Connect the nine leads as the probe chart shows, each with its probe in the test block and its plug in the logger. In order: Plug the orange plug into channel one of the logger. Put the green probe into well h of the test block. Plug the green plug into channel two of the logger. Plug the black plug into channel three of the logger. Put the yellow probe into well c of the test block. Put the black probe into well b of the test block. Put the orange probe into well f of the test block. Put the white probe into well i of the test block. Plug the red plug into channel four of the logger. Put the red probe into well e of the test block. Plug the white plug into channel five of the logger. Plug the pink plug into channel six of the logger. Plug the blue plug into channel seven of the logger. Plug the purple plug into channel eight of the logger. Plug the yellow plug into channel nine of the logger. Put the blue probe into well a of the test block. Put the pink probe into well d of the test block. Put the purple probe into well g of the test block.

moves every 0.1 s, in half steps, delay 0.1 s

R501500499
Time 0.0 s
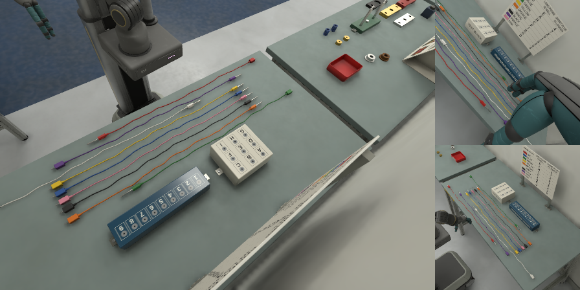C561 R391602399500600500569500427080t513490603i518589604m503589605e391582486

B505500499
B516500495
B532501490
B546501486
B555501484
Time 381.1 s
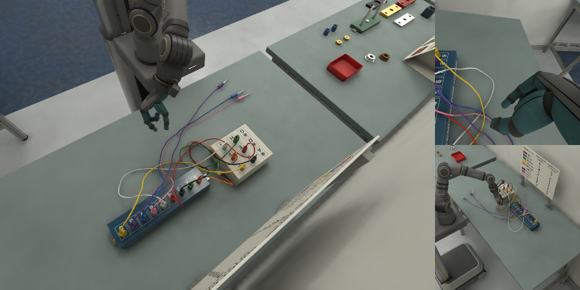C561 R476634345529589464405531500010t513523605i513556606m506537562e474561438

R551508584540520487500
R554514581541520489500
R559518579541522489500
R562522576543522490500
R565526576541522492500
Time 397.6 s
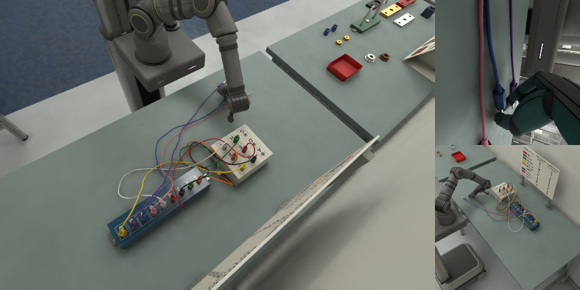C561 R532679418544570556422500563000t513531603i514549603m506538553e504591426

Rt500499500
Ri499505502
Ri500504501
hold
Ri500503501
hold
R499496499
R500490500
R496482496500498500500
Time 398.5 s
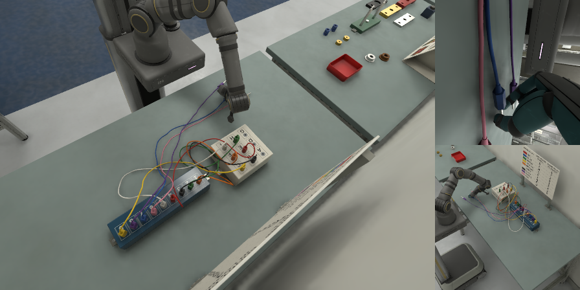C561 R532678418544570556422499563004t513529603i513554605m506538553e504591426

R489478485500496500500t500498501i500499500m500499502
R478482474500492500500t500496501i500499500m500499505
R469492461500492500500t500495501i500501500
R469498464500492500500t500496501m500498504
R478502474t500497501m500498504
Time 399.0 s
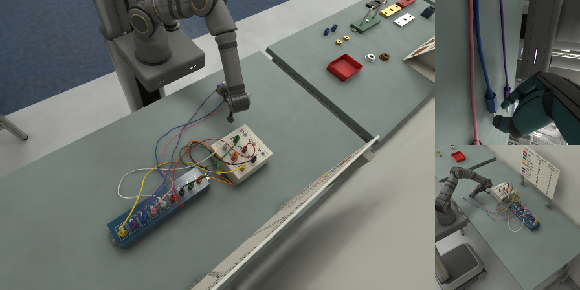C561 R529675414542570557420500560008t513525604i513555605m506537557e503590424

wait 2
Rm499501501
hold
Rm500501501
R500502497m500501501
R500508497m500501501
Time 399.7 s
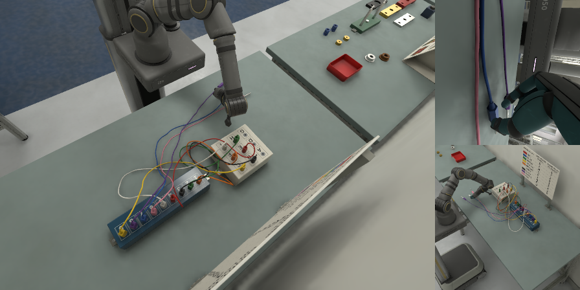C561 R527676411541570558419500559010t512523605i513556605m505536561e502591424

R500516497
R500522497
R500518497
hold
hold
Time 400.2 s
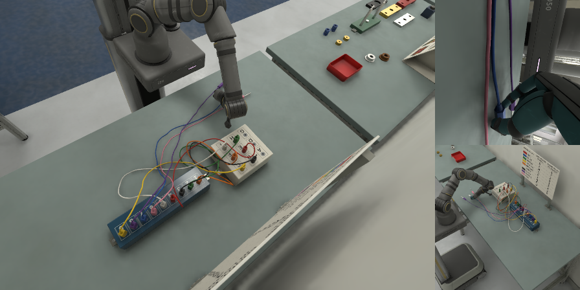C561 R527679411541570558419499558010t512523604i513556605m505537562e503593423

R500504500
hold
Rt502499500
Rt501501500
Rt502508498i501493498m500500499
Rt502514496i502488496m500500497
Rt503516495i503484495
Ri502487496m500500497
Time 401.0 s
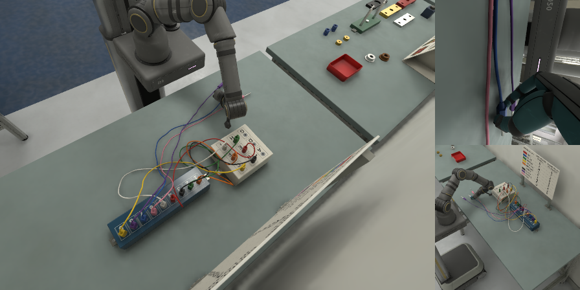C561 R527679411541570558419499558002t512530603i513553604m505537560e503593423

Rt502510497m500500497
hold
Ri502487496m500500497
Rt501511496
hold
Rt502511496m500500498
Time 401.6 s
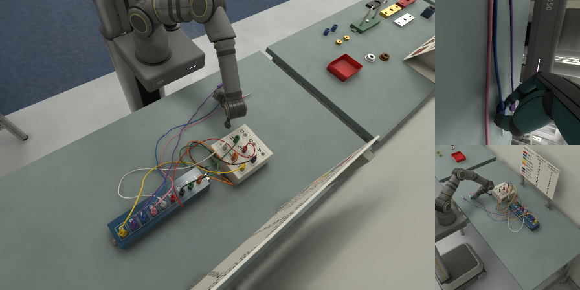C561 R527679411541570558419499558002t512530603i513552604m505537555e503593423

hold
hold
R501500499m500501499
R500496497
R500492497
R499490499
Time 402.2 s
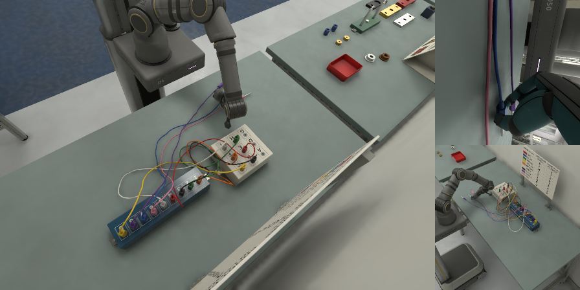C561 R527678411541570558419499559002t513530603i513552604m505538553e503593423

R499490499t501507498i502491497
Rt500503500i501495499
Rt500502500
Rt500502500
Rt500503499
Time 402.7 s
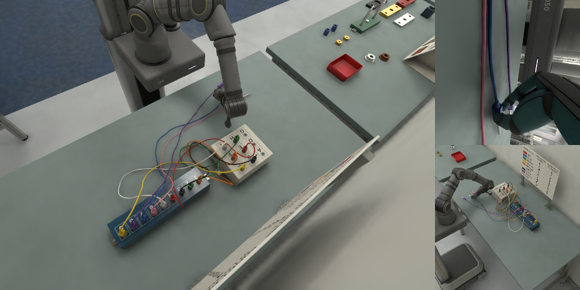C561 R527677411541570558419500559001t512530603i514550604m505538553e503592423

Ri500497499
Rt500502500i500498500
Rt500499500i501500500
Ri500501500
Rt500498500i500502500
R500500500t500498500i499502500
Ri500502500
Rt500497500m500500501
Rt501496501i500502501m500500503
R497500500t500496501i499502501m500500505
R497504500t500497501i499502501m500500505
R497508500t500498500m500499506
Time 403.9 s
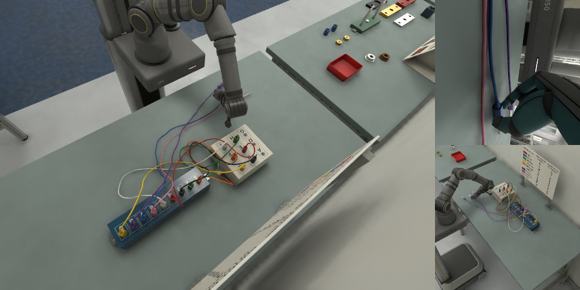C561 R527677411541570558419500559008t512525604i513554605m505538557e503592423

R499510501t500498500i500501500m500499504
R500508500m500499503
hold
Rm500500501
Rt501499500
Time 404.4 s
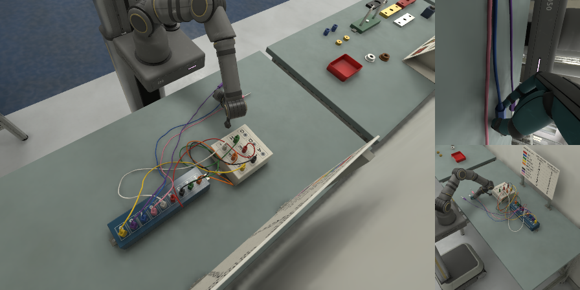C561 R527679411541570558419499559010t512523604i513555605m506536562e503593423

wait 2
Rt501500500i500499500
R501502499t501507499i501493498m500500499
Rt502514497i502486496m500500497
Rt502518494i503482493
Rm500500497
Rt502515495i502485495m500500497
Rt502513495
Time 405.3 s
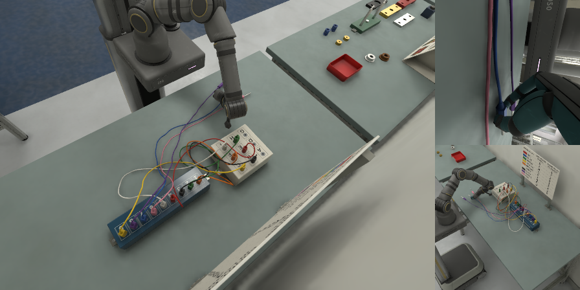C561 R527679411541570558419499559001t512530603i513550604m506536559e503593423

Rm500500497
Rt502515494i503485494
hold
R501502499t502515495m500500498
R504502496
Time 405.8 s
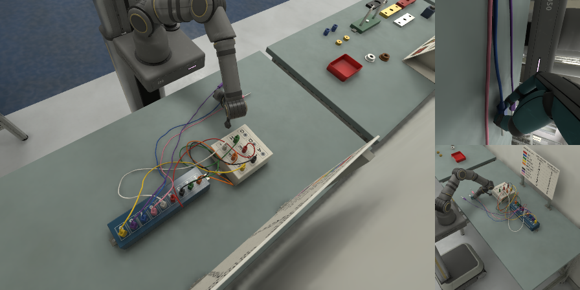C561 R527678411541570558419499559001t513529603i514550604m506536555e503593423

hold
Rm500501499
R502502496
hold
hold
R500494497
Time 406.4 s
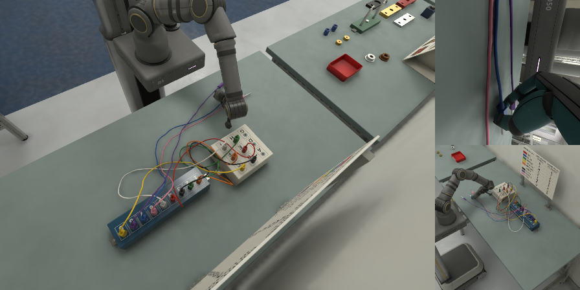C561 R528678411541570558419499559001t513529603i514550604m506537553e503593422

R499486499
R497472497
R496460496t501509497i500490497m500501499
R493452493t501505499i500494499
R492450488
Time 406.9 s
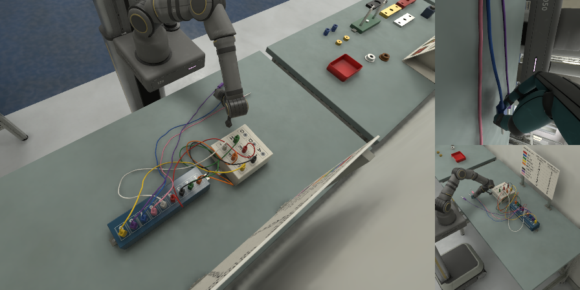C561 R528674410541570558419500559002t513529604i513550605m506538553e502590423

R493464490i501494498
R496478493t501508498i501492498
hold
hold
hold
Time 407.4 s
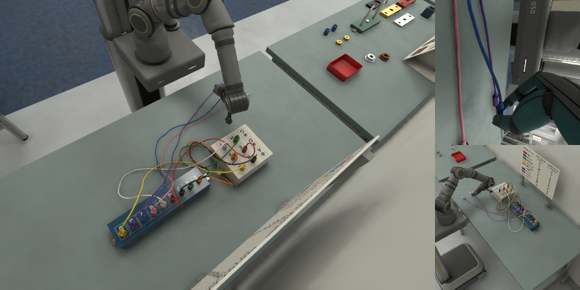C561 R527668409541570558419500559003t513528604i513550605m506538552e500587424

R496488496496498504500e504494513
R495474491490494507500
R491454487480490511500
R486440483473486515500
R481430480467484517500
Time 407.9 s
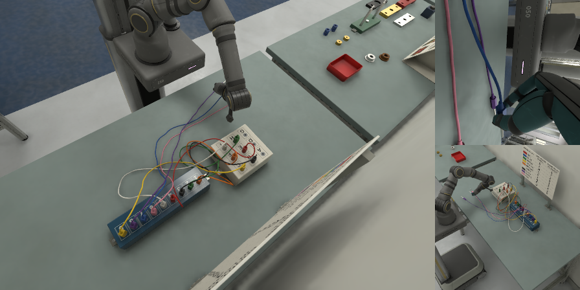C561 R526664407537576554417500556003t513528604i513550605m506538552e500583428

R478426477465484519500
R480426472467484520500t500510497i501491497
R481426471467484520500t501512496i502489496
R481428468465484521500t501514495i503487495
R481432468464482520500t501515495i503485494
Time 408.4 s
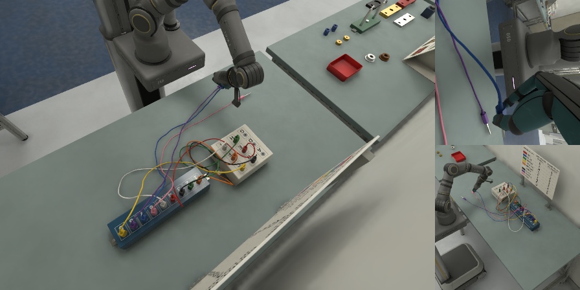C561 R521650402520591537411501546002t513529604i514549605m506538552e496576435

R480434467464482517500t501517494i502484493
R477438464466480513500t502518493i502483492
R475438461466480510500
R472440458464478509500t502515495i499486494
R475440458464476509500t505512496i494489495
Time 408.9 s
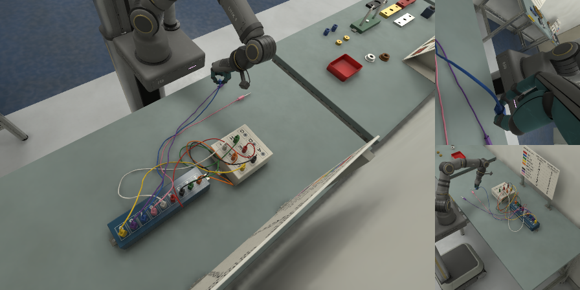C561 R517637394507599515406502533000t509531603i523546604m506538552e491570441

R478440455464476509500t508513495i495487494
R479440454466476507500t509516494i500484493
R479440451464478506500t507515495i501487495
R476444448464478506500t505518493i503486494
R476446445463478507500t502519493i503485494
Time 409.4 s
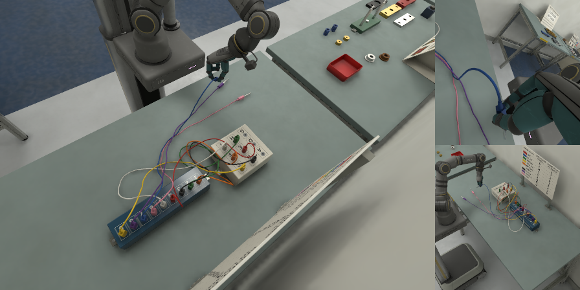C561 R512625384502600491401504517002t515529604i513548605m506538552e485565445

R477446443464476509500
R479446443466476507500t500518493i502484493
R483452447470480506500
R487464457474484505500
R491478470
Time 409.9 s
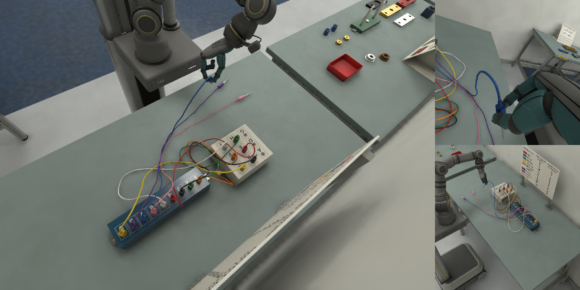C561 R508614373501595468400501501001t514530604i515549605m506538552e480562447

Rt501512496i500488496
R497496494t501507498i499493498
hold
Ri501492497
Rt500507498
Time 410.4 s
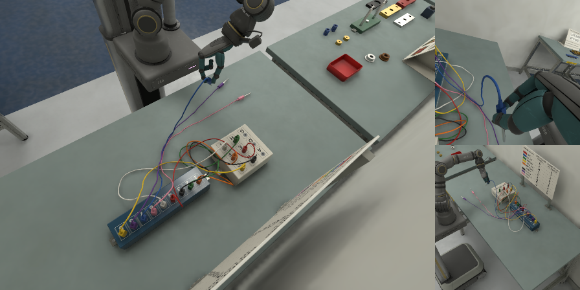C561 R507612370501593463400500498002t514529604i513550605m506538552e479562447

R504500493497498500500
R515500481493494498500
R532502467489486497500
R553504451483480497500
R566508441479474495500
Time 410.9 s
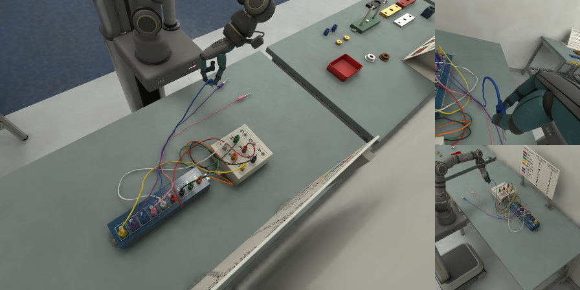C561 R510612367504591460400501493003t514529604i513549605m506538552e482564447

R574510436473472495500t500510497i502491497
R579512438472470493500t500512496i502489496
R580514442471468492500t500513495i502487495
R580514445471468492500t500515494i502485494
R580516448471468492500t501516494i503483493
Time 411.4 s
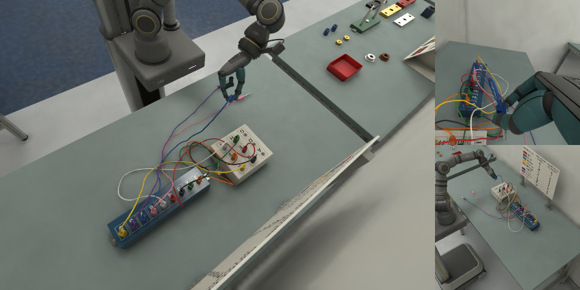C561 R526614354516583446404501474002t514529604i513549605m506538552e491569445

R582520451470470495500t501517494
R584528452470472500500
R584538455470474503500
R578548460470476506500
R573560467470476506500
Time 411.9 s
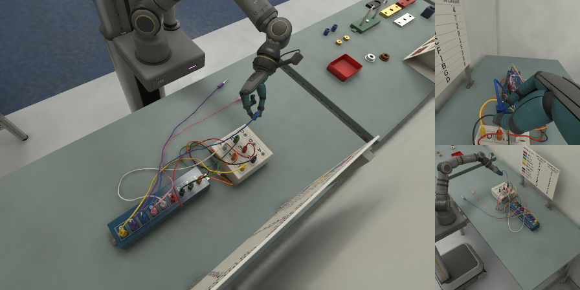C561 R543619344528571435410495456001t513530604i513549605m506538552e500579444

R569570474469476505500
R559580481472478505500
R543590487479482503500
R526586495486488502500
R513574499t500511496i502488495
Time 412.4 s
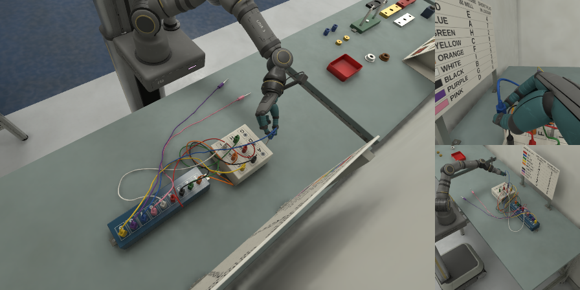C561 R556634340536559428418482445001t513530604i513549605m506538552e510593445

R504550499t499506498i501492498
R500528500
hold
hold
hold
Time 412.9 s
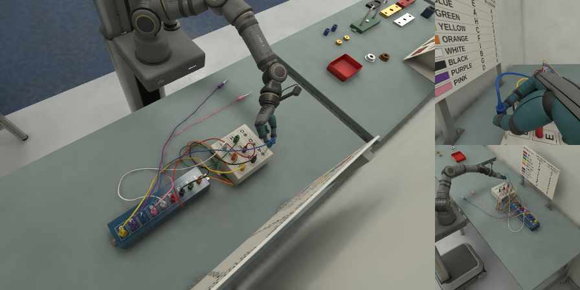C561 R557643340537557427419481444003t512529604i513549605m506538552e511598446

hold
R496506501507500493500
R493514504515500486500
R493520504519500485500
R494520503516500488500
R497514500
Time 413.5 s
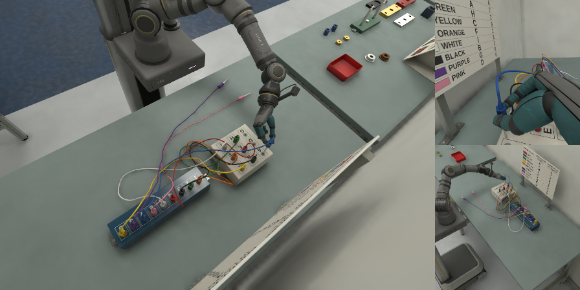C561 R556645341541560431418490443003t512529604i513549605m506538552e510595445

R497508500504500496500
hold
hold
hold
R500500497
R502502496
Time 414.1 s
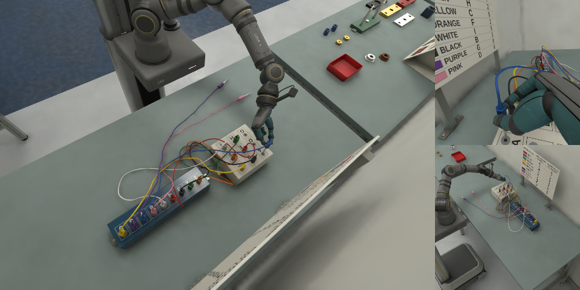C561 R556647341542561433418494443003t512529604i513549605m506538552e510594444

R503506497
R501508499
R499510499
R499512499
hold
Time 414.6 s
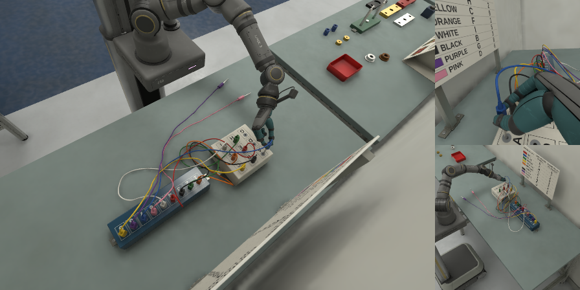C561 R557648341542561433418494443003t512529604i513549605m506538552e510596444

hold
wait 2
R496504498t502510497i502489496
R494510497t502511496
R494516497t502513496i502487495
R496518498
